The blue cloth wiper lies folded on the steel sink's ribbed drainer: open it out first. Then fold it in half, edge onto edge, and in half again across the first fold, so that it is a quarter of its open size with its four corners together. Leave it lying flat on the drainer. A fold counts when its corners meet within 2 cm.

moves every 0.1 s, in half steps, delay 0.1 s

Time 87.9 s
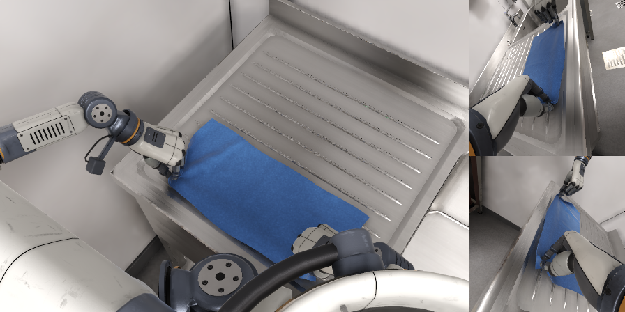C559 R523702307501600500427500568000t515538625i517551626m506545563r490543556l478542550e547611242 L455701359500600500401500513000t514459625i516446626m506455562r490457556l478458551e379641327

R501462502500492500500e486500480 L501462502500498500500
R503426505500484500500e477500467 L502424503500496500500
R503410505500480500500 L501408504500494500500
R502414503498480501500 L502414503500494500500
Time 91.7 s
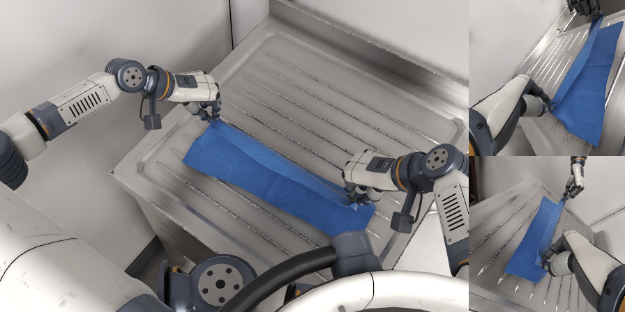C559 R546688335500600500419500558000t515538625i517551626m506545563r490543556l478542550e556622263 L477688385516599506405517473000t514459625i516446626m506455562r490457556l478458551e400637331

R487524470500494500500 L475516454496530512500
R488532472500494500500 L475524454498538511500
R489534476500494500500 L478530457500544510500
R493538483500494500500 L481540465500548510500
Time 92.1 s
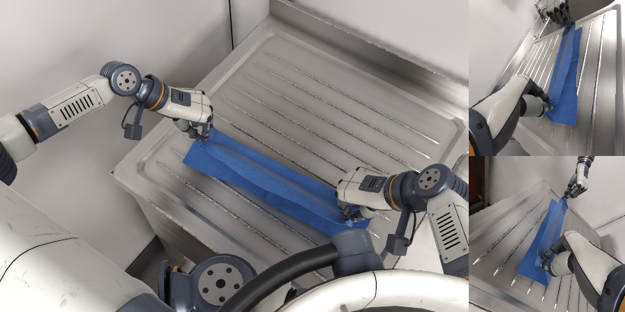C559 R543693329500600501416500554000t515538625i517551626m506545563r490543556l478542550e555621258 L471691374508600501400508497000t514459625i516446626m506455562r490457556l478458551e396638331

R496540491500494500500 L486544473500546510500
R498532494 L493538483500536507500
R499522496500498500500 L496528491502526506500
R498510497 L498514494501514504500
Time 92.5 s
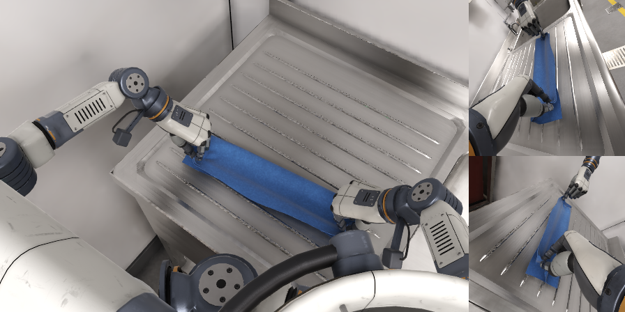C559 R542701327500600501414500552000t515538625i517551626m506545563r490543556l478542550e556622259 L468700369502600500404502527000t514459625i516446626m506455562r490457556l478458551e402642330

hold
R500500500
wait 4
Rt501510496i502489496m500500501r500500501l500500501 L500502500
R500502500t501502498i500499499m500499505r500498504l501499503 L498504501
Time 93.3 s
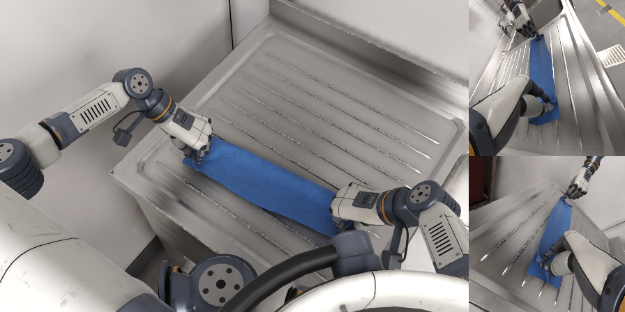C559 R542702327500600501414500551000t515538625i517551626m506545563r490543556l478542550e556623260 L468701369500600500405500530000t514459625i516446626m506455562r490457556l478458551e405642329

R500504500t501494499i499510500m500498508r500498508l501498507
Rt500492500i498514500m500500506r500498508l501498507 L500504500
R500502500t500490501i498514500m500500503
R500502500t500495501i499507500m500500502r500499503l500499503 L502504499
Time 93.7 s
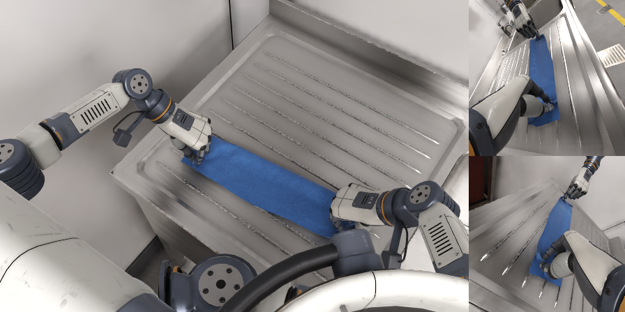C559 R542702327500600501414500551001t515534624i516558625m506543570r490541563l479540556e556623260 L468702369500600500405500530000t514459625i516446626m506455562r490457556l478458551e405643329

R500502500m500500502 L500506500
R500502500i500499500m500500502 L500508500
Rm500500502 L500508500
Rm500500502 L500508500
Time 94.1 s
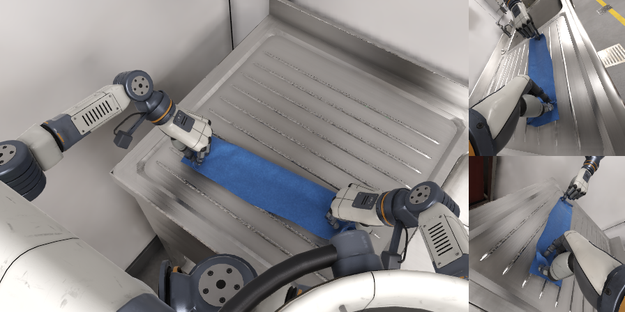C559 R542703327500600501414500551010t515529625i515565625m506543572r490540566l479539559e556623260 L468703369500600500405500530000t514459625i516446626m506455562r490457556l478458551e406643329

L500508500
L500500500
hold
hold
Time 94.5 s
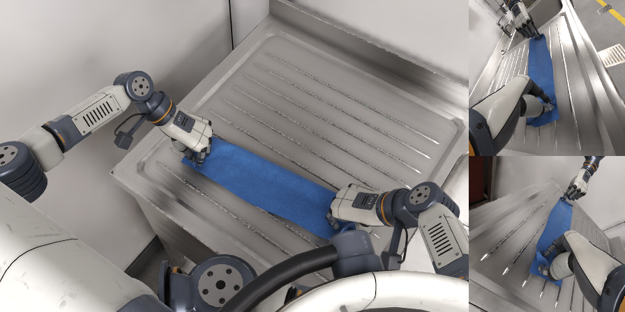C559 R542703327500600501414500551010t515529625i515565625m506543574r490540566l479539559e556623260 L468703369500600500405500530000t514459625i516446626m506455562r490457556l478458551e406643329

hold
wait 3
R500504500
hold
hold
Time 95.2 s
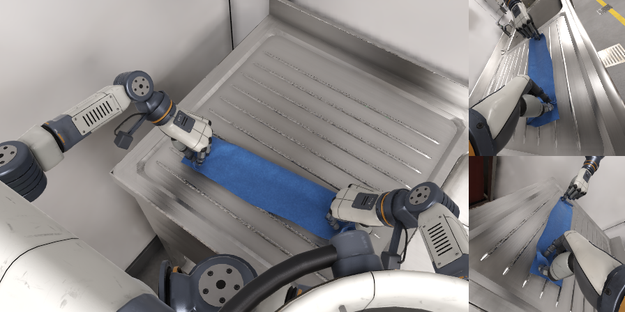C559 R542703327500600501414500551010t515529625i515565625m506543574r490540566l479539559e556623260 L468703369500600500405500530000t514459625i516446626m506455562r490457556l478458551e406643329

R506502498
R513502494
R516502489
R518502488
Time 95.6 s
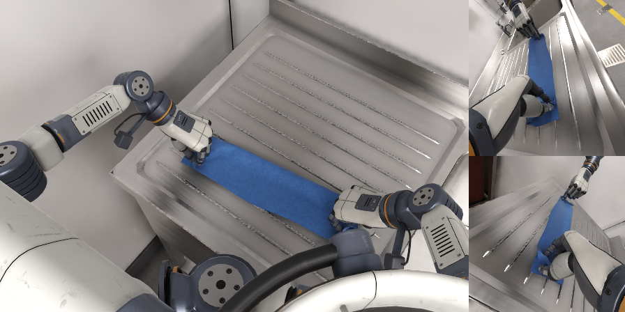C559 R544703325500600501414500551010t515529625i515565626m506543574r490540566l479539559e556623259 L468703369500600500405500530000t514459625i516446626m506455562r490457556l478458551e406643329

R521502488
R521502488499498498500
R521502488i500497499
R521502488i500496499
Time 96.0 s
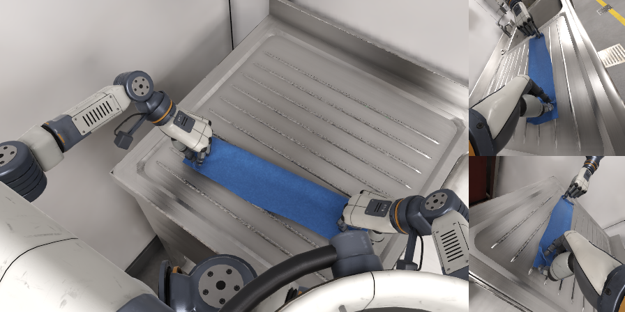C559 R547703323500600501414500551011t515529625i515567626m506544574r490540566l479539559e555623259 L468703369500600500405500530000t514459625i516446626m506455562r490457556l478458551e406643329

R516502491
R509502496i501494499
hold
Ri501493499
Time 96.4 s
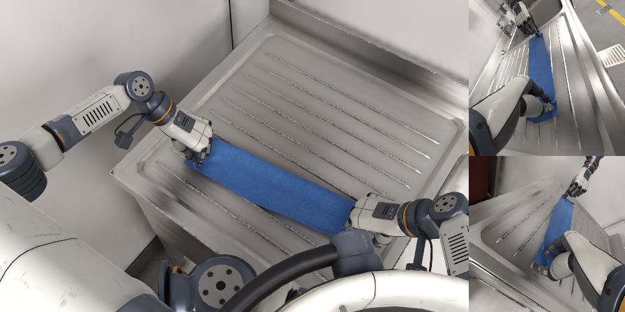C559 R550703322500600501414500550011t515529625i515567626m506544574r490540566l479539559e555623258 L468703369500600500405500530000t514459625i516446626m506455562r490457556l478458551e406643329

hold
Ri501492499 Lt502487496i502515495m500500501r500500501l500500501
Ri501492498 L498498501t502497498i501504498m500501505r500501502l501501503
Ri501492498 L499498503501500502500t501509499i499492499m500503508r500501505l501502507
Ri501492498 L499498503502500506500t501512499i498485500m500501508r500502505l500502504
L498498501502500506500t501513499i498484499m500500506r500501504l500501503
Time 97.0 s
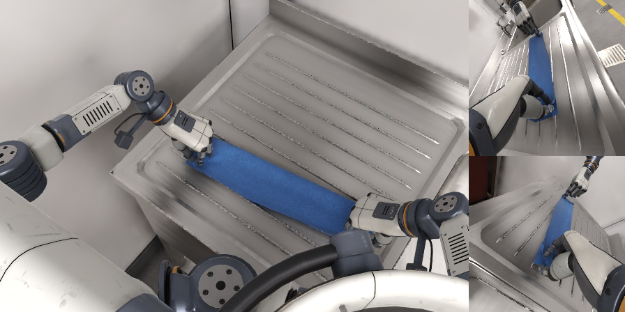C559 R550703322500600501414500551009t515529625i515563625m506543574r490540566l479539559e555623258 L468703369499600501405499530000t514463625i516443627m506457568r490458559l479460555e406643329

Ri500497499 L500498500t501508500i499489498m500499504l500500502
Li500498499r500500502
Ri500502500 L500502500i500502500m500500502r500500502
Ri499503501 Lt500499500i500503501r500500502l500500502
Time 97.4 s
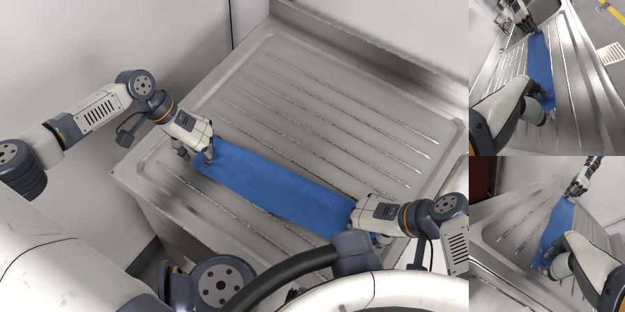C559 R550703322501600501414500551006t515529625i516558624m506543574r490540566l479539559e555623258 L468703369497600501405497530014t515473625i515431625m507456574r490459563l478461558e406642329

Ri499504501 Lr500500502
Ri499505501 Li500502500
Ri499505501 Lr500501501
Ri499505501 Lr500501501l501500500
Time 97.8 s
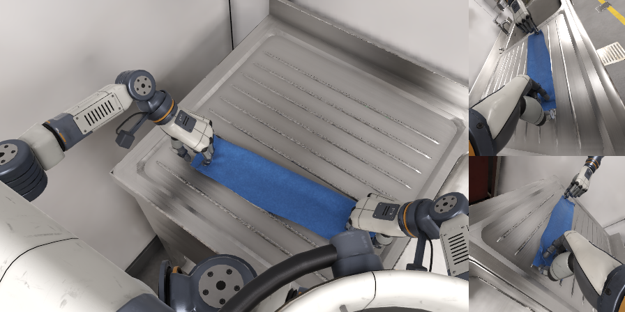C559 R550703322501600501414500551008t515529625i516561624m506544574r490540566l479539559e555623258 L468703369497600501405497530012t515472624i515433626m507456574r490459565l478461559e406643329

Ri499505501
L503500501
Ri499504501 L511496498502500506500
L518492495504500512500
L524494493502500511500
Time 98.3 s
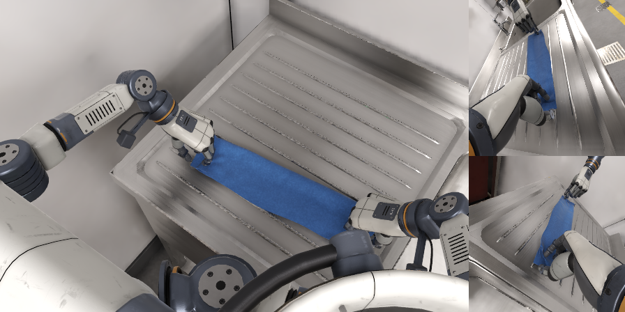C559 R550703322501600501414500551009t515529625i515564625m506544574r490540566l479539559e555623258 L469703369496600502405496530012t515472624i515434625m507456574r490460566l479461559e407642329

Ri499503501 L524500493
L518504495
L508506497
L503504501
